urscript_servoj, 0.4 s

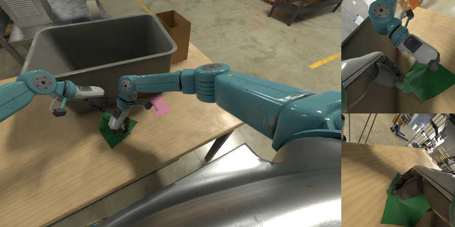R joints 68 11 -89 61 106 -59 -72, 447 18 16, 0 0 -100, -34 94 0, 0, tips 16 37 125, 23 52 125, 5 51 126. L joints 78 26 -88 72 99 -50 -36, 536 60 102, 0 1 -100, -28 96 1, 0, tips 11 -40 124, 21 -45 124, 4 -51 125. Torso joints 418. Head -27 55. Camera 99 -33 564, 51 -26 -82, -45 -89 0
servoj([1.1863, 0.1940, -1.5448, 1.0705, 1.8453, -1.0305, -1.2602]) # right
rq_move(255) # right
set_thumb([0.016, 0.037, 0.125]) # right
set_index([0.023, 0.052, 0.125]) # right
set_middle([0.005, 0.051, 0.126]) # right
servoj([1.3592, 0.4481, -1.5358, 1.2616, 1.7210, -0.8657, -0.6206]) # left
rq_move(255) # left
set_thumb([0.011, -0.040, 0.124]) # left
set_index([0.021, -0.045, 0.124]) # left
set_middle([0.004, -0.051, 0.125]) # left
set_torso([0.418])
set_head([-0.4689, 0.9603])

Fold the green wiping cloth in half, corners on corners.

servoj([1.2329, 0.2744, -1.5452, 1.2656, 1.8140, -1.0310, -1.1209]) # right
set_thumb([0.019, 0.069, 0.111]) # right
set_index([0.019, 0.034, 0.116]) # right
set_middle([0.005, 0.040, 0.120]) # right
servoj([1.3668, 0.4461, -1.5179, 1.2452, 1.7438, -0.8906, -0.6459]) # left
set_thumb([0.017, -0.053, 0.119]) # left
set_index([0.020, -0.038, 0.121]) # left
set_middle([0.004, -0.046, 0.123]) # left
